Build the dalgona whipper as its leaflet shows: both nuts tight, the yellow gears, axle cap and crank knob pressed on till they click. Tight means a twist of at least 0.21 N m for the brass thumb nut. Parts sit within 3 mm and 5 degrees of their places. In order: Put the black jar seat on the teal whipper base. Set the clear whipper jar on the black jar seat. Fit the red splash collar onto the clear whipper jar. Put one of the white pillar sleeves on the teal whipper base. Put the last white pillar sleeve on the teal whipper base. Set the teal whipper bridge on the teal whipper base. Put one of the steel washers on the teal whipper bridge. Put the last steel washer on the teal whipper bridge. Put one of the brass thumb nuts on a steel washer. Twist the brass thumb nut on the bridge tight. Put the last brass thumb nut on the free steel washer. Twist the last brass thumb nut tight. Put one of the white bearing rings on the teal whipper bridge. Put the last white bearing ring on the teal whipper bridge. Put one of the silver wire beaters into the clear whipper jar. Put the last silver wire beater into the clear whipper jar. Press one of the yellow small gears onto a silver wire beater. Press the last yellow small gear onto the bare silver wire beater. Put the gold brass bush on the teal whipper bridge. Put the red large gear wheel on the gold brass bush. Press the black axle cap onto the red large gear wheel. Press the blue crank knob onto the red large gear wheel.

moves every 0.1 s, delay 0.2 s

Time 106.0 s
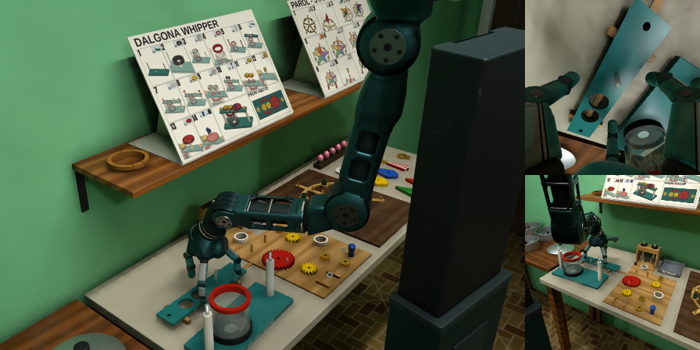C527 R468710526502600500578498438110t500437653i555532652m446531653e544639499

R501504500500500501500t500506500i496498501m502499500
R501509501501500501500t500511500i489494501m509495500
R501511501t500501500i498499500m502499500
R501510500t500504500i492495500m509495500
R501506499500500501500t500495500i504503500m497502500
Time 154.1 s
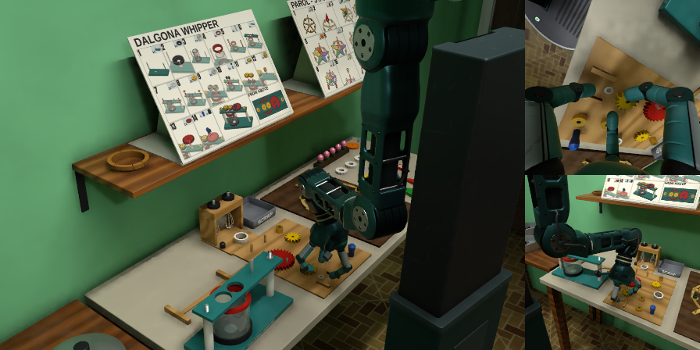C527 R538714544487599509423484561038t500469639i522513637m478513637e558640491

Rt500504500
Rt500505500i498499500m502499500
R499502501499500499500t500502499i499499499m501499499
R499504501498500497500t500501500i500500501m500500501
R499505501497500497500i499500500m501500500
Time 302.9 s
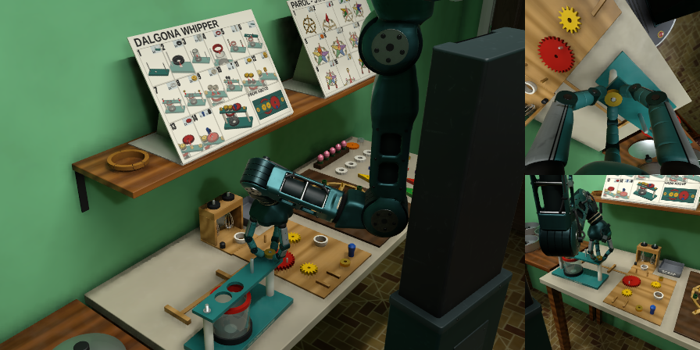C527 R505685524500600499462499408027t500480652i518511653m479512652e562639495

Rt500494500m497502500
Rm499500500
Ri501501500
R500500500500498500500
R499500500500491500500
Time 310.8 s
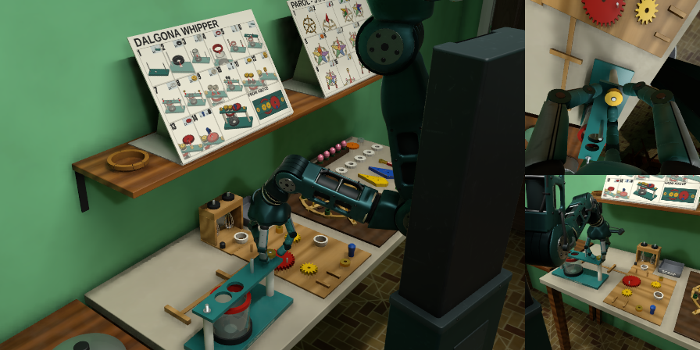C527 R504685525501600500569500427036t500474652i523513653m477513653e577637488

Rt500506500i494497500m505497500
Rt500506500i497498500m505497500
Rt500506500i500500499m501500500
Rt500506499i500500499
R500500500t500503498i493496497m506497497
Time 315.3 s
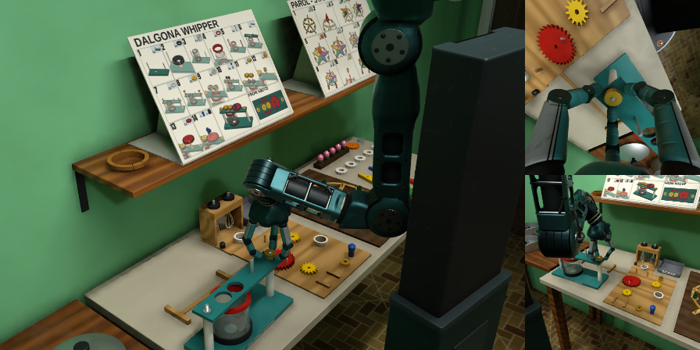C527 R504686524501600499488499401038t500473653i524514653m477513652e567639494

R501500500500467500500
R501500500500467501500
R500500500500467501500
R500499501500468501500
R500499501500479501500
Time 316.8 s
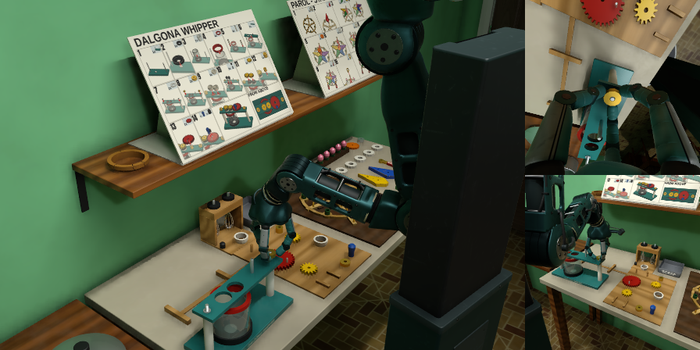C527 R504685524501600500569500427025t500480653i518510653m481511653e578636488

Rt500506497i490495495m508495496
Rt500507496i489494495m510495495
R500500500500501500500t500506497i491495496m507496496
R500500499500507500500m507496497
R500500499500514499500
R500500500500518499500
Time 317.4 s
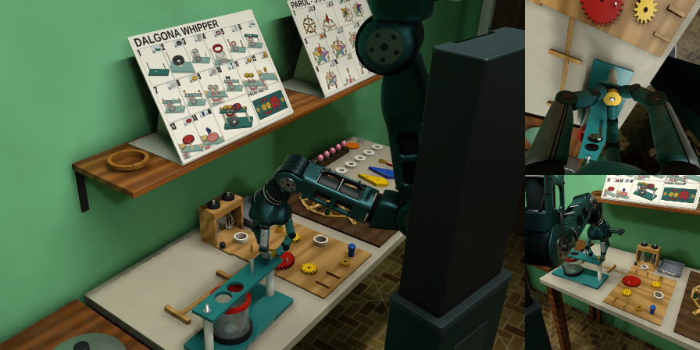C527 R504685524501600500565499424023t500481652i517510652m482510652e577636488

R500500500500520500500t500507497i490495495m508495496
R500500500500520500500t500506498i492496497m507496497
R501500500500519500500
R501500501500519500500
R501500501500519500500
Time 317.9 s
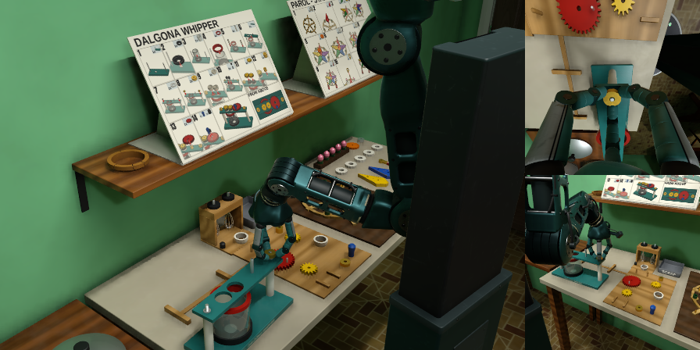C527 R505685524501600499535499406022t500481652i516509653m482510652e574638492

R500500501500519499500
R500500501500519499500
R500500500500519500500
R500500500500518500500t500506497i490495495m510494495
R500500500500518499500t500505498i492496496m508496497
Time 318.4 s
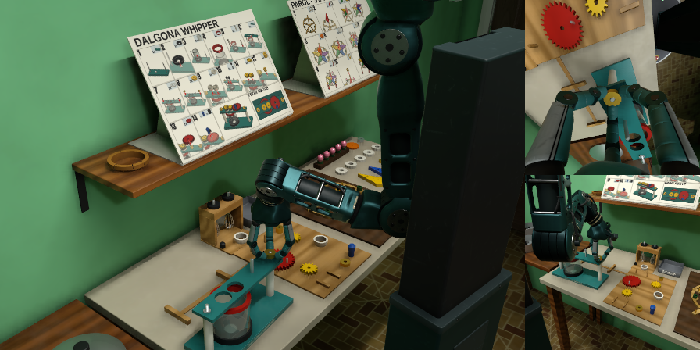C527 R505685524500600499499499400022t500482652i516510653m482511652e568639494

R500500500500519499500i491495496
R500500500500519500500i492496497
R500500500500518500500i492496496m508495496
R500500501500512500500
hold
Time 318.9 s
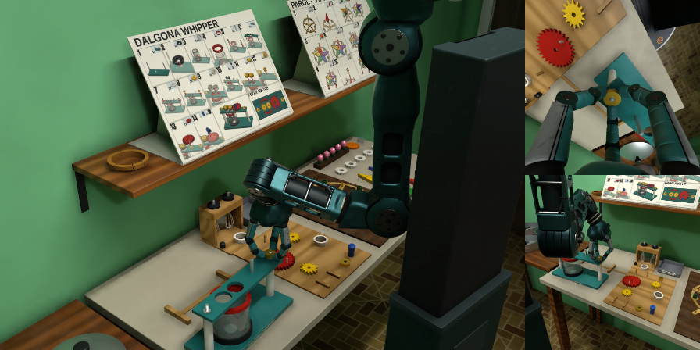C527 R505685524500600499465499406023t500481652i516510653m482510652e562639495

hold
Ri492496497m507496497
Rt500502499i497499499m503498499
Rt500499500i501500500m499500500
Ri501501500
Rt500498500i501501500m498501500
Rt500497500i502501500m498501500
Rt500494500i505503500m496503500
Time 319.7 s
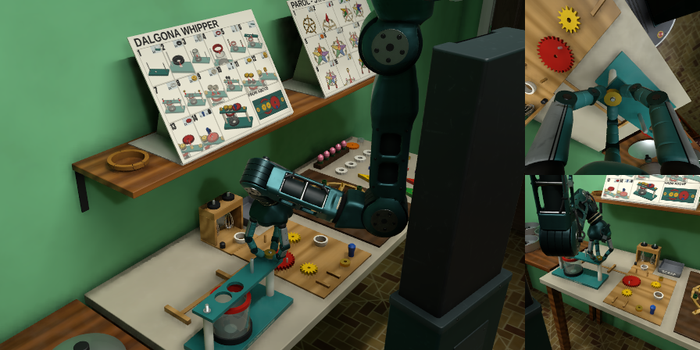C527 R505685524500600499462499408026t500480652i519511653m480511652e561639495

hold
Rt500496500m498501500
hold
hold
hold
R500500501500494500500
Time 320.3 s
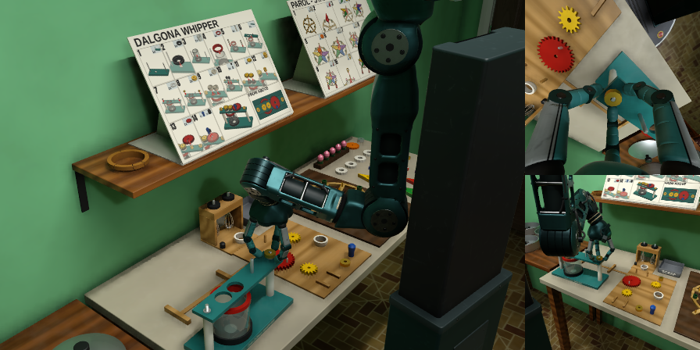C527 R505685524500600499462499408037t500473652i523514653m477513652e562639495

R499501501500487500500
R499501501500484500500
R500500500500483500500
R500500500500483500500
R499500500500483500500
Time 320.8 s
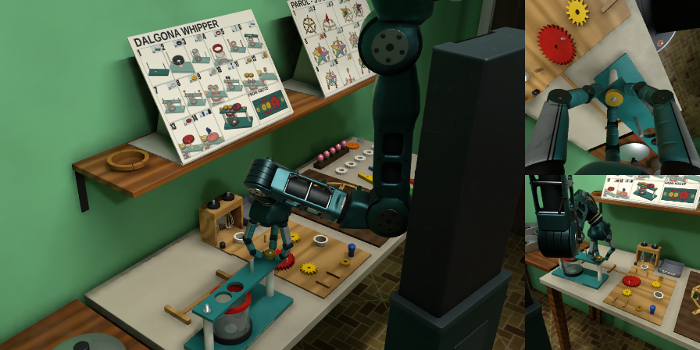C527 R505686525501600499483499402037t500473652i523514653m477513652e565639495

R500500501500484500500
R500500500500484501500
R500500500500484501500
R501500500500483500500
R501500500500483500500
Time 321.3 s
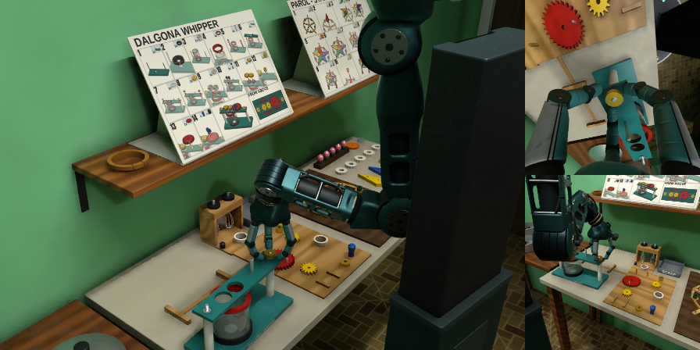C527 R504686525501600499514499401037t500473652i523514653m477513652e570638493

R500500500500485500500
R499500501500491501500
hold
hold
hold
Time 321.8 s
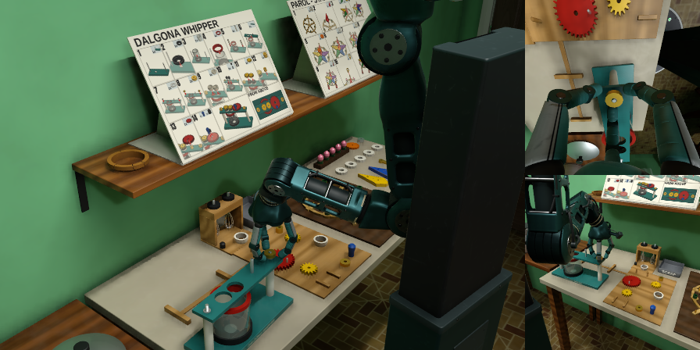C527 R504686525501600499535499406037t500473652i523514653m477513652e573638492

R501499499
R501499498
hold
R500500499
hold
hold
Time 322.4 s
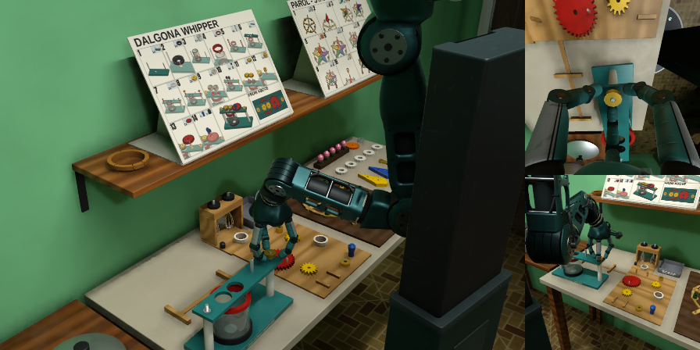C527 R504685524501600499534499406037t500473652i523514653m477513652e574638492

Rt500503500i496498499m502499500
Rt500505500i495497499m504498500
Rt500505500i495497500m504498500
Rt500505500i496498500m504498500
Rt500505500i496498500m504498500
Rt500505500i495497500m504497500
Rt500501500i499499500m501499500
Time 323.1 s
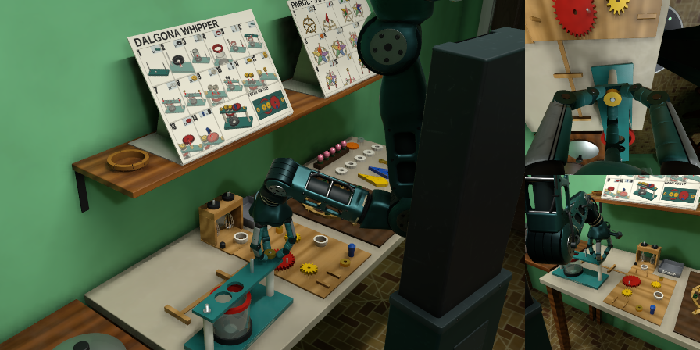C527 R504685524501600499534499406025t500480653i518510653m481511653e574638492

Rt500513493i483490490m517490490
Rt500525485i468482476m532482477
Rt500533477i460477463m540477464
Rt500532478i461478465m539477465
Rt500531479i462478466m539477466
hold
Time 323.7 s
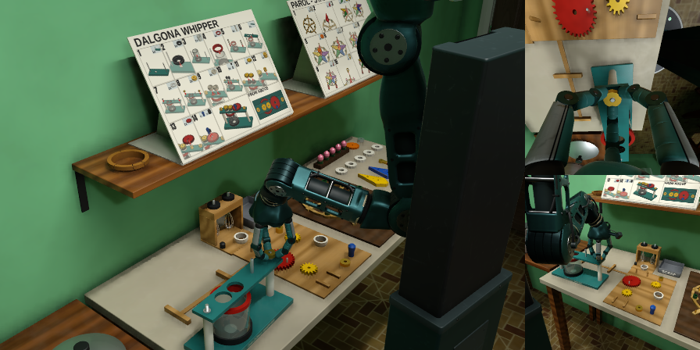C527 R505686525501600499534499406019t500484651i515509651m482510652e574638492

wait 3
R499499499500501500500
R500499499501503500500
R500499499501504500500
R499500499500503500500
R499500499500503500500
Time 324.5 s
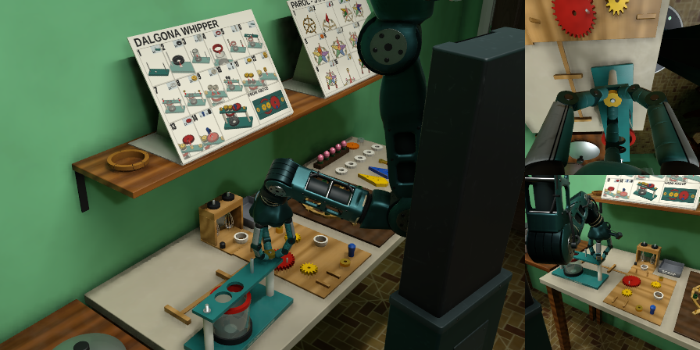C527 R505686525501600500532500405019t500484651i515509651m482510652e574638492

R500499499500504500500
R499499499500504499500
R499500500500504499500i462479467m540477465
R500500500500504500500
R500499500500503500500
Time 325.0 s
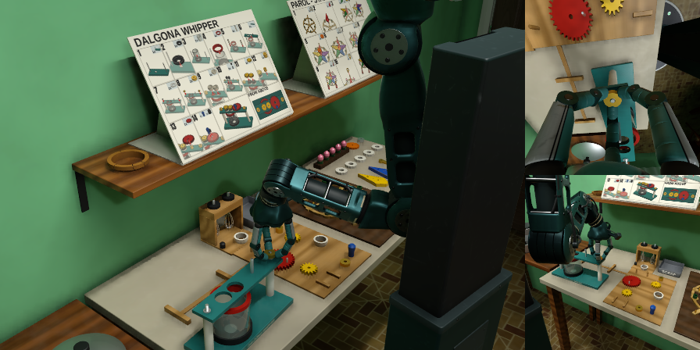C527 R505686525501600500526499403019t500484651i515509651m482510652e572638493

R500499500500503500500t500530480i462480467
R499499500500504500500
R500499500501504500500i462480467m540477466
R500499500501503500500i462480467
R500499500500503500500i462480467
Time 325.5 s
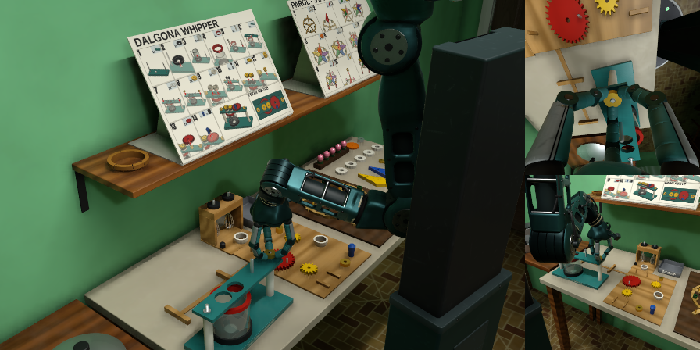C527 R505686525501600499519499402019t500484651i515509651m482510652e572638493

R500499500500504500500i462480467
R500499500500504500500i462480467m540477465
R500499500500503499500i462480467
R500499501500503499500i462480467
R500500501500504500500i462480467
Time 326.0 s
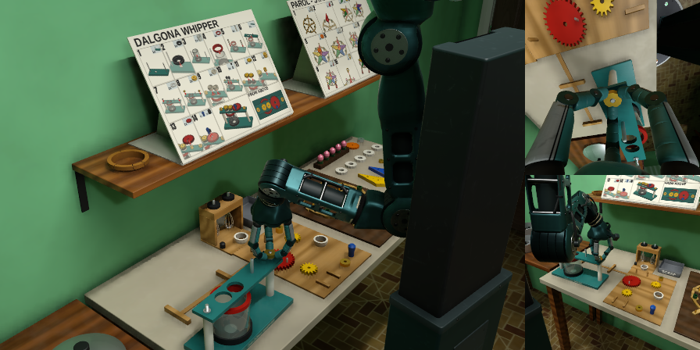C527 R505686525501600499513499401019t500484651i515509651m482510652e570638493

R500500500500504500500i462480467
R500500500500504500500i462480467
R499500500500503500500i462481467
R499499500500503500500i462481467
R500499500500504500500i462481467
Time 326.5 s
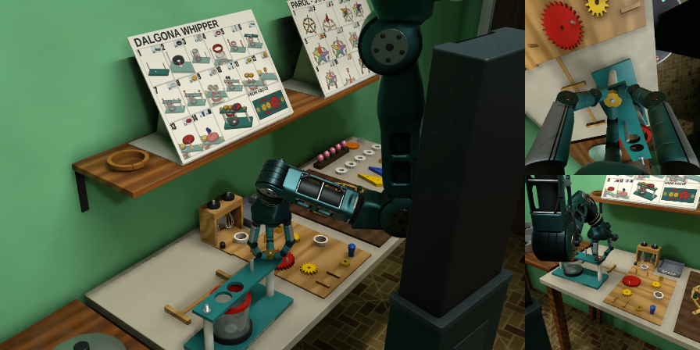C527 R505686525501600499506499400019t500484651i515509651m482510652e569639493

R500499500501504500500i462481467
R500499500501503500500i462481467
R500499500500503500500i462481467
R499499500500504499500i462481467
R499499500500504499500i462481467
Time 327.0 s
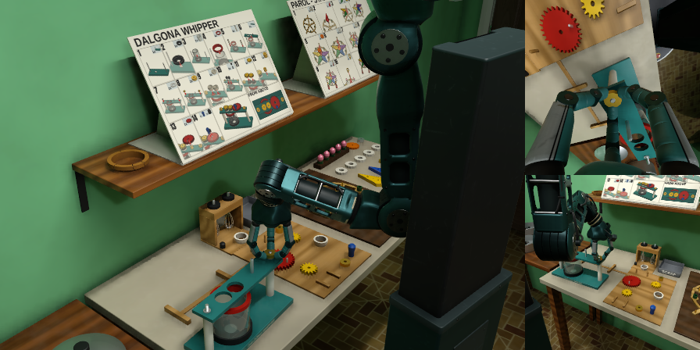C527 R505686524500600500500500400019t500484651i515509651m482510652e569639494

R500499500500504500500i461481467
R500499500500503500500t499529480i461481467
R500499500500503500500t499529480i461481467
R499499500500504500500i461481467
R499499500500504500500t499529481i461481467
